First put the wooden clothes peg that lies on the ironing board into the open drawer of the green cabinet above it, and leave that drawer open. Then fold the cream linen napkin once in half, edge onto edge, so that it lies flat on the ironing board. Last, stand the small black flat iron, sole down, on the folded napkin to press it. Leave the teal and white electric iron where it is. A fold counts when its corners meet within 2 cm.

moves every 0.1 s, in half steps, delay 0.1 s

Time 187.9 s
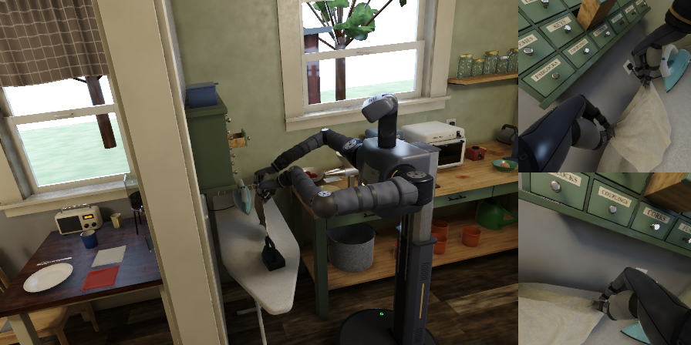C521 R482670643464587468407466512000t515540625i516554626m507545563r490543556l478542551e584628706 L490664600465592516584538461000t514460624i517446625m506456567r490458560l479459554e546630503

R449506492505502524500 L449512492512492523500t501494498r500500499l500500499e503530499
R453506492504502521500 L453510492510494522500t501493498e502534505
R458508492501502518500 L457510489507494519500t501493498m500500499e503532503
R459504493499500517500 L460508491506496516500t501494498i500505498
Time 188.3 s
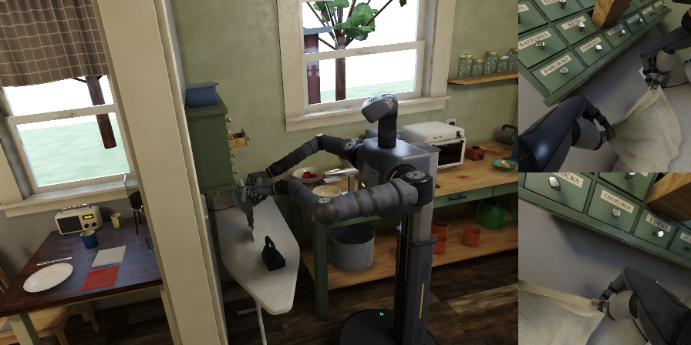C521 R470672641449581471414450512000t515540625i516554626m507545563r490543556l478542551e577634703 L478667598449584520578555469000t514461625i517446625m506456567r490458559l479459553e546636503

R462506492500500515500 L465510491505496513500m500500501l500500501
R466506493499500513500 L467510491504496511500i500505499r500500501
R476512494499498508500 L476512494503496508500
R489516495501498503500e488508492 L489518495
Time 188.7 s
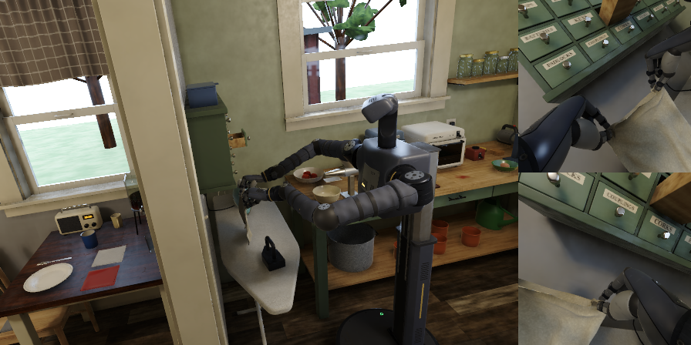C521 R461673639441575470420441512000t515540625i516554626m507545563r490543556l478542551e572640700 L470668596441578521573563473000t514461624i516446625m506456567r490458559l478459554e547642504

R507524499503498497500e498498499 L507526499499500497500i501505498
R522528501504496491500 L522530501496502489500
R531532503504494486500 L531536503495504487500
R533534504504494486500 L533538504494504484500
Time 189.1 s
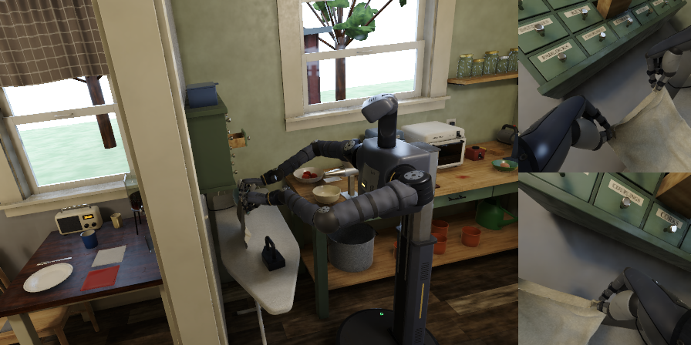C521 R462678639443576470419443509000t515540625i516554626m507545563r490543556l478542551e571640700 L470674596442579521574561473000t514461624i516446626m506456567r490458560l478459554e547644504

R533536504507494485500 L534538502494504484500e499496497
R533536504507494485500 L532536501494504484500e498494499
R532534501505494485500 L531538503494504484500e499500502
R534538502505494485500 L533540504494504484500e500500500
